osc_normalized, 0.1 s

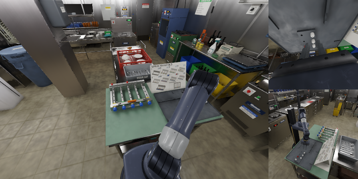R 456 -522 96, 6 -42 -90, 98 19 -2, 28. Base. Camera 21 134 722, 70 -16 -69, -22 -98 0

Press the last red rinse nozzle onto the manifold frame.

[-0.062, -0.155, -0.014, -0.015, -0.008, -0.071, 0.50, 0.000, 0.000, 0.000]
